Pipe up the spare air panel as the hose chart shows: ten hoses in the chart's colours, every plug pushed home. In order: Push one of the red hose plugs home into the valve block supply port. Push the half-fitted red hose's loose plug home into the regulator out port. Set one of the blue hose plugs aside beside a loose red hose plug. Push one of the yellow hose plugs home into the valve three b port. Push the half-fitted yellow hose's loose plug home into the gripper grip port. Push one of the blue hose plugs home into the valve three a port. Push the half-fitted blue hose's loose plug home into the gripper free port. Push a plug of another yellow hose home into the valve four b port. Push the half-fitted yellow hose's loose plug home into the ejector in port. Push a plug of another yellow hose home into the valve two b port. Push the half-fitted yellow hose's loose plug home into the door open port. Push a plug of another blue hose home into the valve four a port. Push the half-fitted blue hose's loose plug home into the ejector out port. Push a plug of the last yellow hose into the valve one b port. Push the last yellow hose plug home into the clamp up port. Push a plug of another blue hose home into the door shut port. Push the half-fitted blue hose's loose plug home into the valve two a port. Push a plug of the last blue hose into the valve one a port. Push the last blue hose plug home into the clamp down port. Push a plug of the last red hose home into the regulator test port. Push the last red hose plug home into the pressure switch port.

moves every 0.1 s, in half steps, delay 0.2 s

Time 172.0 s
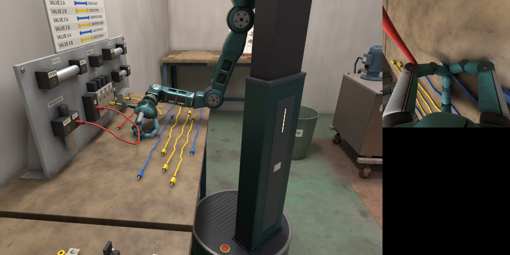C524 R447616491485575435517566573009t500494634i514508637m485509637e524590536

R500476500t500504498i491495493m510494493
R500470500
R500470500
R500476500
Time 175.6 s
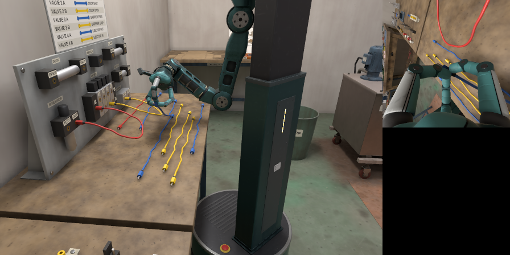C524 R464581490480565426517576562006t500501630i513508638m486508638e534592537

R500472500e502470501
R500484500e502484501
hold
R500500500
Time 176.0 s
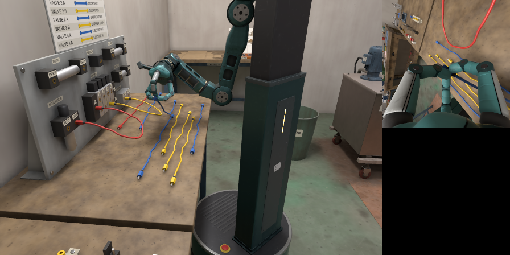C524 R464575490480565426517576562006t500501630i513508638m486508638e534586537

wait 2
R500500496496502505500
R495502491494504510500
R489504485491508516500
R484506482486512522500
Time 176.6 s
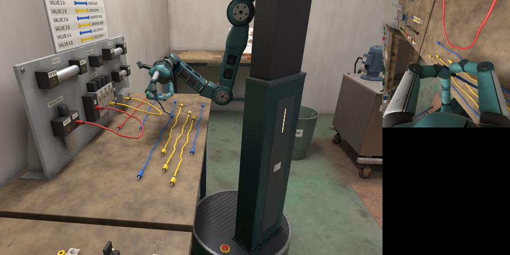C524 R464575490479564426516577561006t500501630i513508638m486508638e535586536

R479508487486518524500
R477510493487524525500
R475512498489528521500
R474516504492530520500
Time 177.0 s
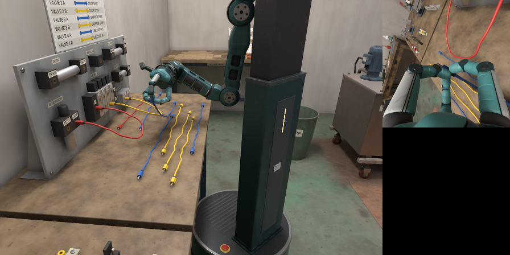C524 R460576486463553423509584553006t500501630i513508638m486508638e543587535

R476520512495532517500
R478522517499534513500
R479526524502534510500
R480530528503534508500
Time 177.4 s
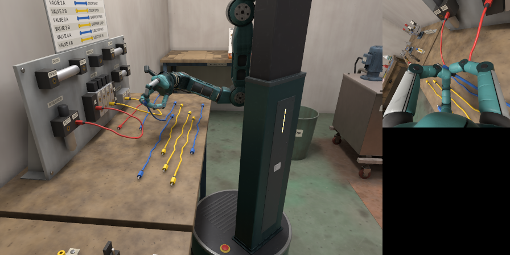C524 R454579487440541431507589546006t500501630i513508638m486508638e554587535

R482532534507536505500
R484532534507536503500
R485530535508534501500t500498503i491495493
R485528535510536498500t500497503
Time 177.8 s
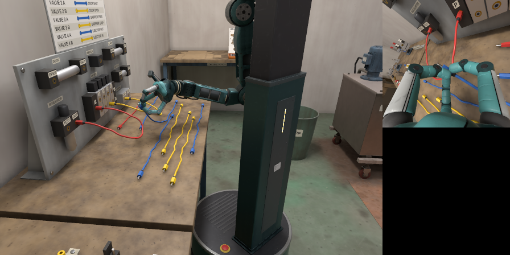C524 R449585494422538451514588546006t500501630i513508638m486508638e562586536

R484520532508536497500
R482512532504534495500t500498503
R478500526500534496500
R476486520496534498500
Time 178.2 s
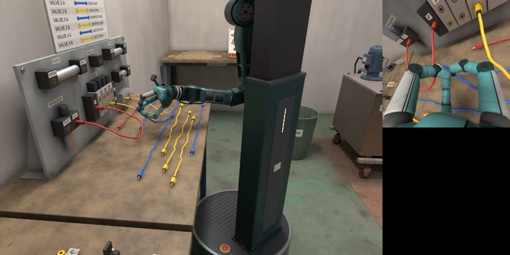C524 R445591502412541475527585545005t500501630i513508638m486508638e565585538

R476482520494534498500
R477478523494534498500
R479478524493534497500
R478476526492532494500
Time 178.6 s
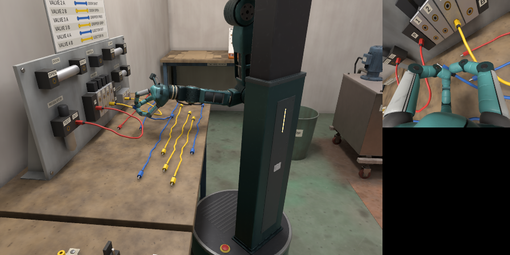C524 R440589508410543497540585535005t500501630i513508638m486508638e560586539

R474476530493530491500
R471478533495528487500
R465474533497522486500i490494492m510494492
R459472531498514484500t500499502m511494491
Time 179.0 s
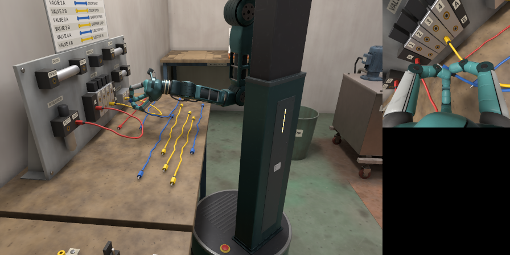C524 R435585514414548516550584520005t500501630i513508638m486508638e552587536

R454474528500508485500
R452480521501504487500i489494491
R457490515501500492500
R464498509502498496500
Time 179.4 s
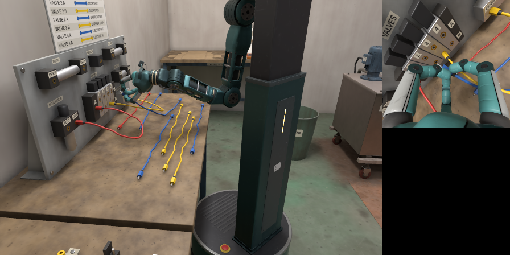C524 R426579521422558525561578512006t500501629i513508638m486508638e539586531

R475502507501500498500
R485502505
R493502501
hold
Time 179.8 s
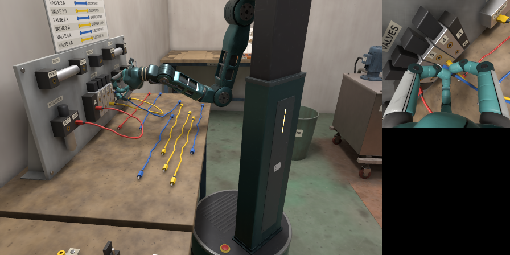C524 R418579524425561525565575512006t500501629i513508638m486508638e531585529

hold
hold
hold
hold
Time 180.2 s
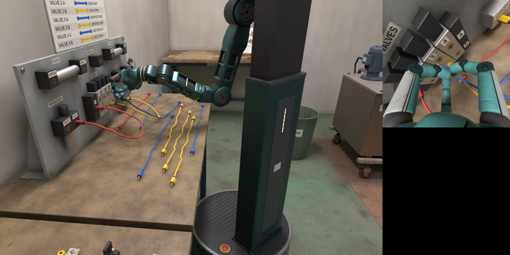C524 R417579524425561526565575512006t500501629i513508638m486508638e530584529

R511502500
R523504497
R540510493498500504500
R553518487499498508500
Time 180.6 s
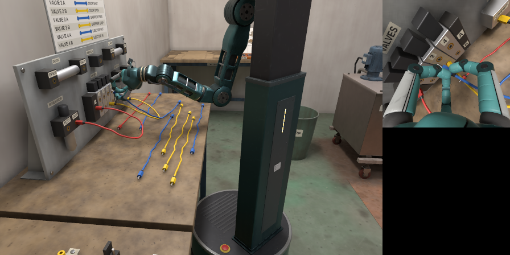C524 R418579524425561526565575512006t500501629i513508638m486508638e531585529

R560526481499494513500
R559528479500490515500
R547524481502484516500
R531516483504478517500i489493491m512493491
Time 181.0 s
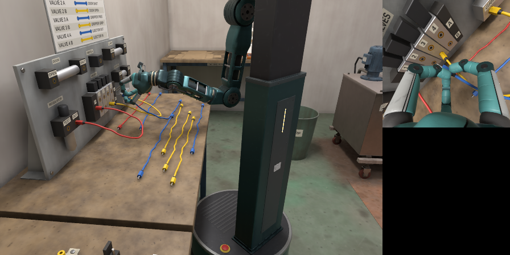C524 R429583521421557524560579513006t500501629i513508638m486508638e543587532

R518512484506472516500
R512512486510468513500
R510512487511468509500
R512514488510468506500
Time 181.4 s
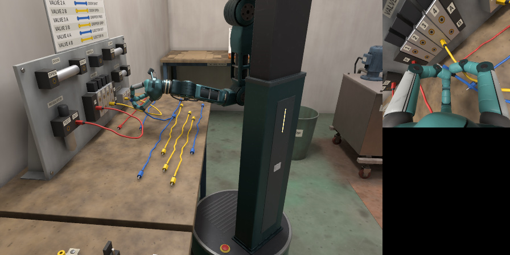C524 R436586517412546512547585524005t500501629i513508638m486508638e556587537

R514518486511466505500
R516522487510466502500
R520526484509466499500
R521526481508464497500
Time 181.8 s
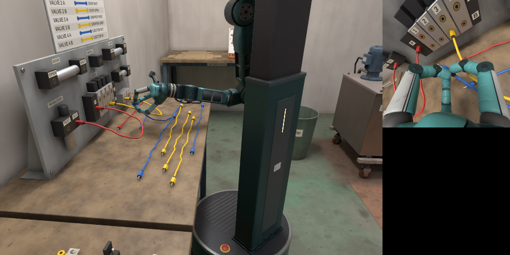C524 R439589513409540493534585541005t500501629i513508638m486508638e562586537

R521526476507464494500
R520528474503464493500
R519528471502466490500
R514526471501466487500
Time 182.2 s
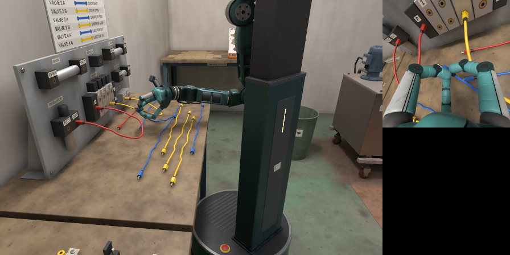C524 R444595509414543472523581554005t500501629i513508638m486508638e563586535

R512524472500466485500t500497504i492495493m508495493
R508522471501468483500t500498503i491495492m509495492
R503520471501468481500t500498504i491495493m509495493
R498516473500470480500t500497504i492495493
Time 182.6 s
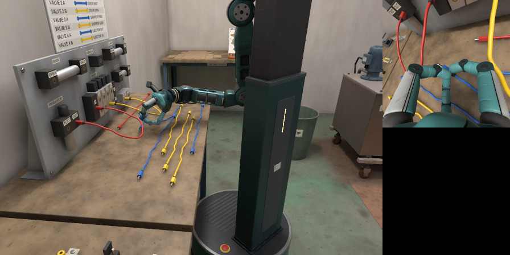C524 R447601502428550452516579559005t500501629i513508638m486508638e558587534

R496512474500472478500t500498503i491495492m509495492
R493508475504472476500t500497504i492495493m508495493
R491508479504474474500
R492512484506476474500t500498504i491495493m509495493
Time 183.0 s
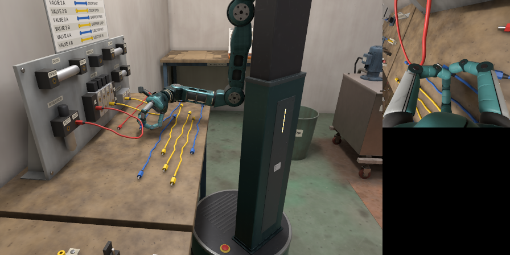C524 R448605495449560438513576563005t500501629i513508638m486508638e546587535

R494516489507480477500i492495493
R497518492507482479500t500499504i491495493m510494493
R500524496505486483500t500498504m509495493
R499528497504490486500
